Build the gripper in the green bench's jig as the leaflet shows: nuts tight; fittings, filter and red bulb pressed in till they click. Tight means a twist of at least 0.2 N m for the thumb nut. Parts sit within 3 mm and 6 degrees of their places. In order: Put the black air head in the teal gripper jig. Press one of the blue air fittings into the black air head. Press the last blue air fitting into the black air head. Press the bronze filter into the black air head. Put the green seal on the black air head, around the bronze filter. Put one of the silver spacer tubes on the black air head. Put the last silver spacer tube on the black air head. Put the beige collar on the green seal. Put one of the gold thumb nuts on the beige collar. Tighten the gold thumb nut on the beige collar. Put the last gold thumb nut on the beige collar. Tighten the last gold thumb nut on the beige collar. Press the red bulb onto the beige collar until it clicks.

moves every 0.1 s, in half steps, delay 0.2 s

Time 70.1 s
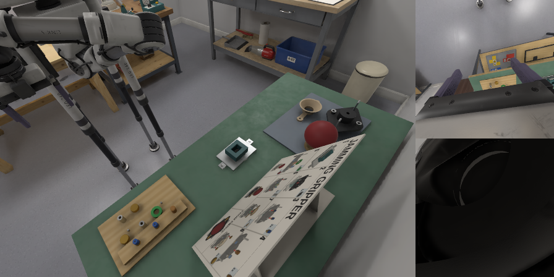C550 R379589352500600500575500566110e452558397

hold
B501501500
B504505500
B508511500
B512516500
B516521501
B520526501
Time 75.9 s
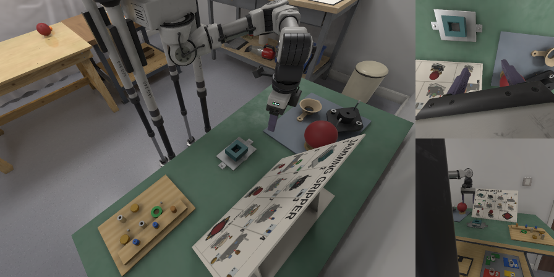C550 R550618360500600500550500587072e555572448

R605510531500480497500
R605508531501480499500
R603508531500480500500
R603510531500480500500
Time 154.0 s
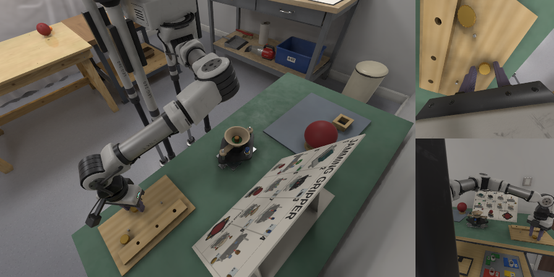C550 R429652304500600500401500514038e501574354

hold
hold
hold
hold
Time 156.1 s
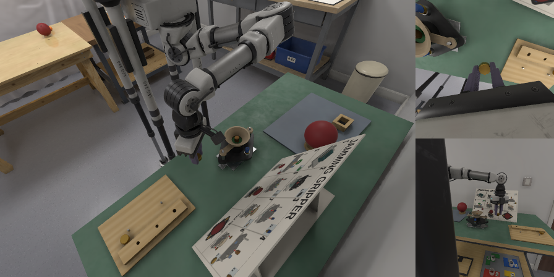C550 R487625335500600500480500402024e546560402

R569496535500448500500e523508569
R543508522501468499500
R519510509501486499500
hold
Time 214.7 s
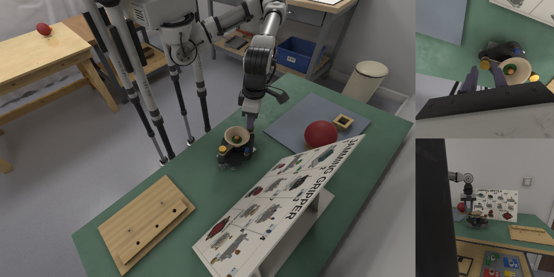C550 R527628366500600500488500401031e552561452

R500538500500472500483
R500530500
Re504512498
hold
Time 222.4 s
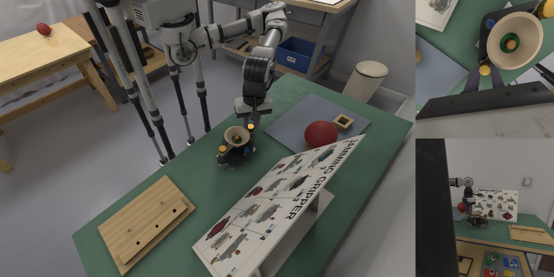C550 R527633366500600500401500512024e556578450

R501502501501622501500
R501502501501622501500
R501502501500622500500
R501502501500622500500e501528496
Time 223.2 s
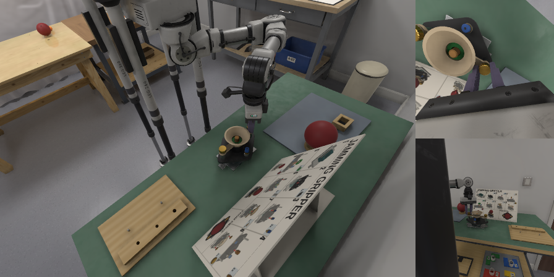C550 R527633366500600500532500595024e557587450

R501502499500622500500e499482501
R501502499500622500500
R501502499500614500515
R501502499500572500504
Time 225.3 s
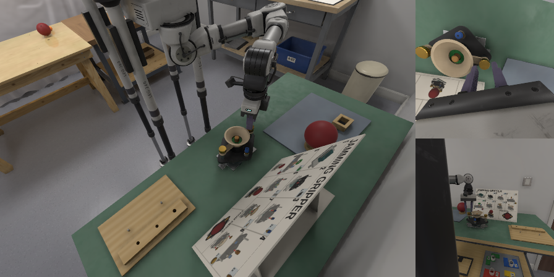C550 R527628366500600501520500598031e555575450

R501506501500378500500
R501502501500378500500
R500494500499378499500
R500494500499378499500
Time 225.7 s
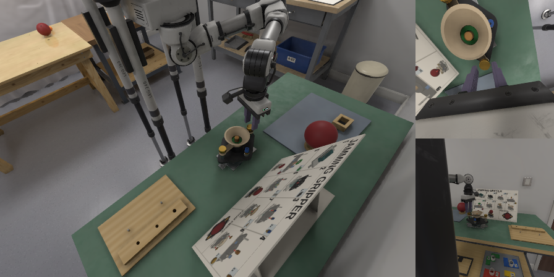C550 R527629366500600501437499577031e554568451

R500498500500378500500
R500500500500378500500e497490500
R500500500499378499500
R500500500499378499500e503508503
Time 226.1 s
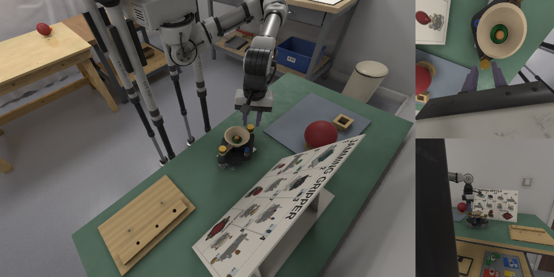C550 R527628366500600501400500499031e552561451

R500500500499378499500e501506501
R500500500500378500500e497494500
R500500500500378500500e500500500
R500500500500378500500
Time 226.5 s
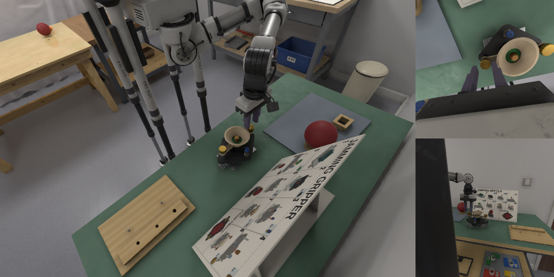C550 R527628366500600500437500422031e552561452

R500504500499386499500e503510500
R500520500500428500500e510528498
R499538499500474500483e513534495
R500530500500496500500
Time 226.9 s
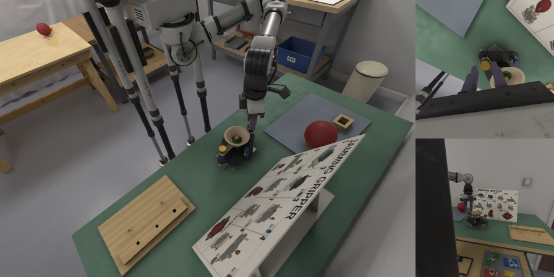C550 R527629366500600500515500401031e552563452

hold
R500500500
R500500500
hold
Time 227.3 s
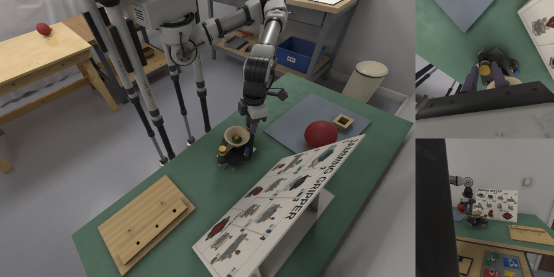C550 R527633366500600500520500402025e553566451

hold
hold
R500502500500546500500
R500502500500594500500
R500502500500614500500
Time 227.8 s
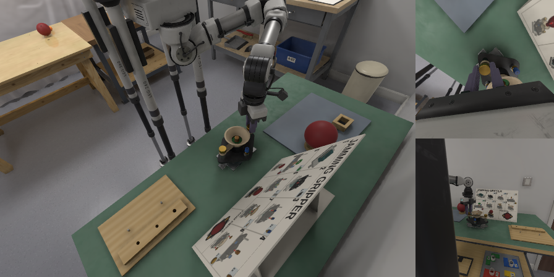C550 R527633366500600500517500401023e553566451

R500502500500616500500
R500502500500616500500e507534498
R500502500500616500500
R500502500500616500500
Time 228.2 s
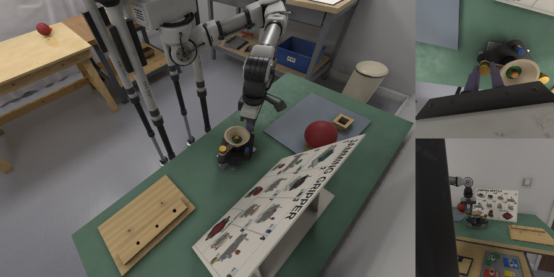C550 R527634366500600500440500420023e555572451

R500502500500616500500
R500502500500616500500e504530496
R501502501500616500500
R501502501500616500500
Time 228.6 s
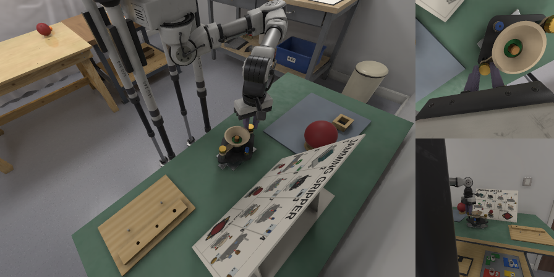C550 R527634366500600500400500491023e556578451

R501502501501616499500
R501502501501616499500
R503502500501616499500e503524494
R503502500500616500500
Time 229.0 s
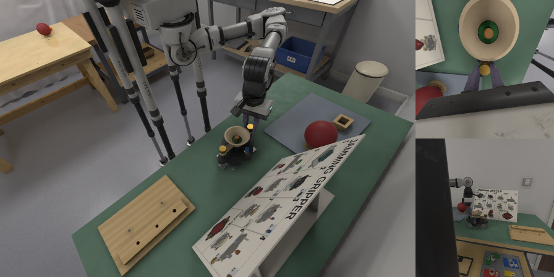C550 R527634366500600500427500569023e556582450

R503502500501616501500
R501502501501616499500
R500502500501616499500
R500502500500618500500e501520499
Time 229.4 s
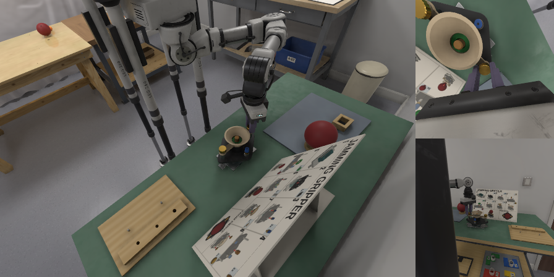C550 R527634366499600500502500600023e557586450

R500502500501618501500e500500497
R500502500500618500500e499480504
R500500500500610500500
R500500500500572500500
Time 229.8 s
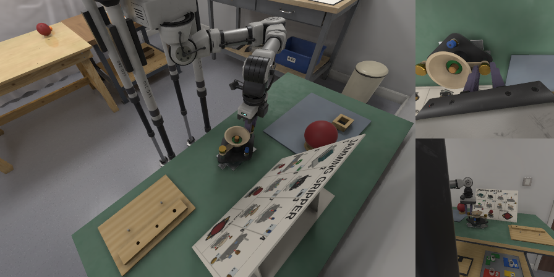C550 R527634366500600500576500565024e557586450

R501500499500528500500
hold
R500500500
hold
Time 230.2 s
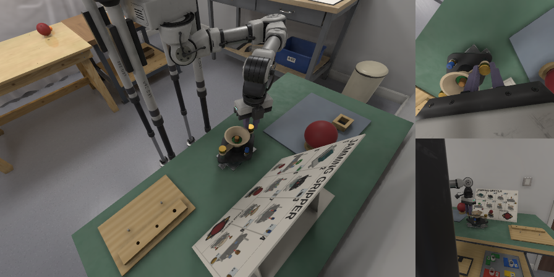C550 R527634366500600500596500529023e557586450

hold
R500500500500516500500
R500500500500528500500
R500500500500522500500
hold
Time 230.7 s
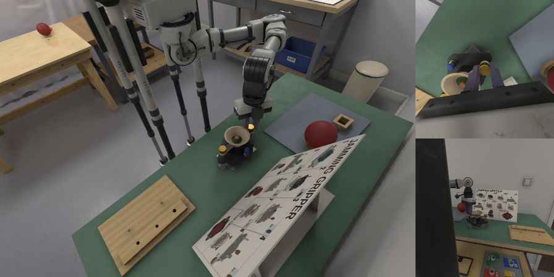C550 R527634366500600500598501520024e557587450

hold
R500500500500504500515
R500500500500504500504
hold
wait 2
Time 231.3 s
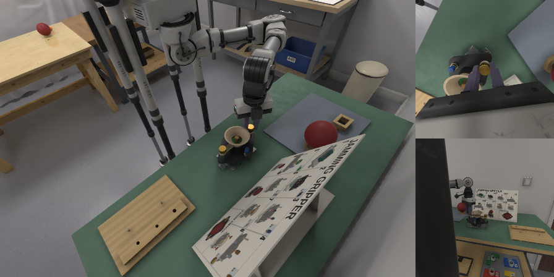C550 R527634366500600500599501517024e557587450

hold
hold
hold
R500482500
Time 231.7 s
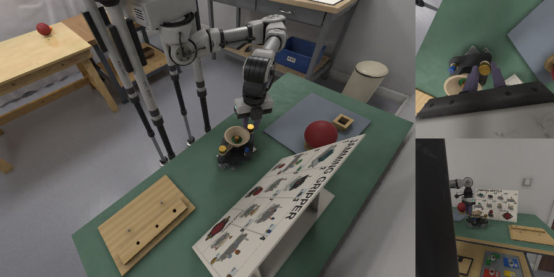C550 R527634366500600500599501516028e557587450

R504462498500498500500
R524446495501490499500
R549440492501480499540
R579454487500468500540e492446509
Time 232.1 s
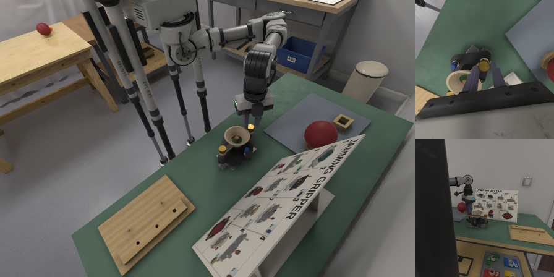C550 R529627366500600500598500518028e557583449

R603474482500458500540e492450509
R614486482500452500540e496472499
R617490479500452500540e500488489
R617494479499452499540
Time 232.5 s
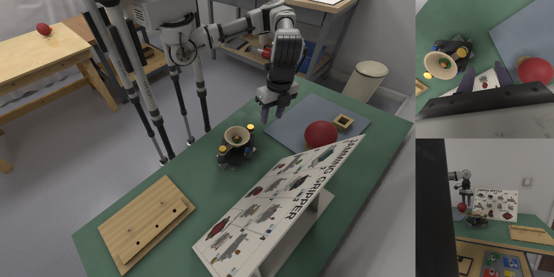C550 R549620362499600500589500545059e555574450

R616496480500452497537
R614498482500452497500
R607502480501456499500
R580512485501468499500
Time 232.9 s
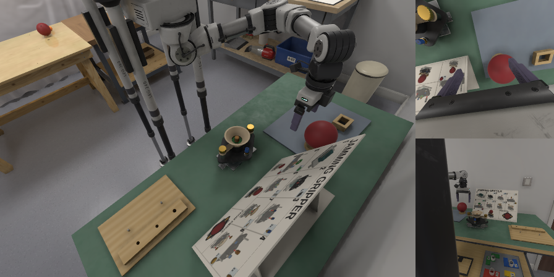C550 R573618358499600500569501573110e556573445

R546520492500480497500
R520516497
hold
hold
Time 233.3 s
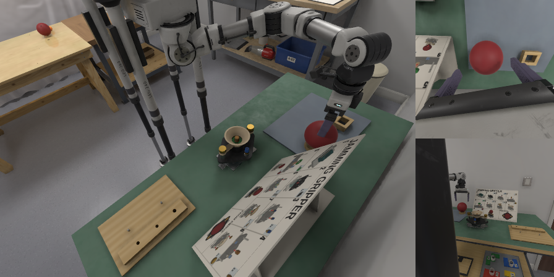C550 R585621356500600500555500583110e556574440

hold
hold
R504530498
R507558498
R506574500
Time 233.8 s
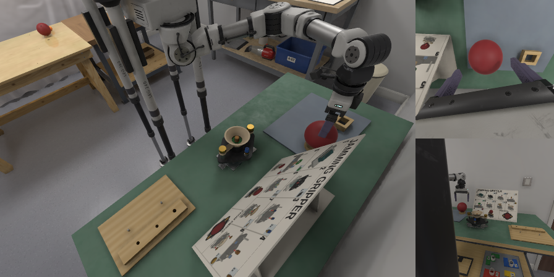C550 R585623356500600500555500583110e557575440

R503568500
R500556500
R500540500
R500522500
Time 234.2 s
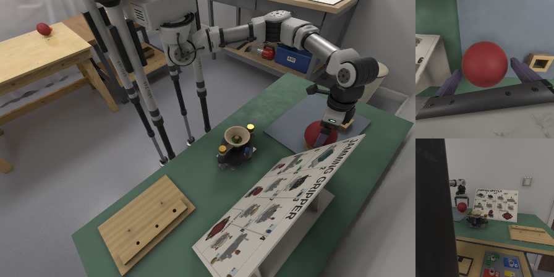C550 R586637356500600500555500583110e557582440

hold
hold
R500500500500500500480
R500500500
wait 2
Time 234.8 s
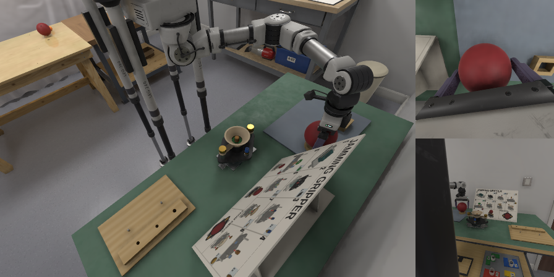C550 R586640356500600500555500583110e557583440

hold
hold
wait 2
R500484500
R497464500
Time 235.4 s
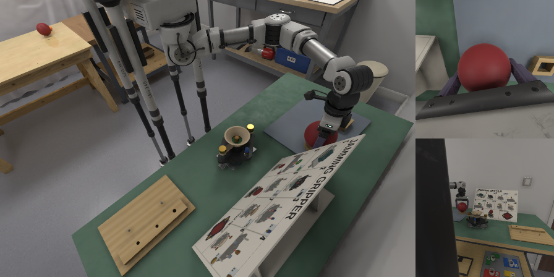C550 R586640356500600500555500583099e557583440

R486444500
R469434501
R441434499
R415442496499498501500
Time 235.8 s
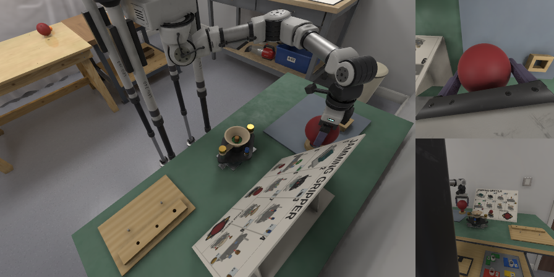C550 R583630356500600500555500583099e557578441

R400454498
R395464500
R394466498
R394466498
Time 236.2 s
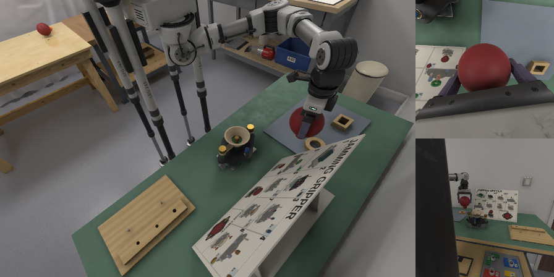C550 R563620355500600500555500584099e556572444

R392466500
R391466498
R391468498
R392470497
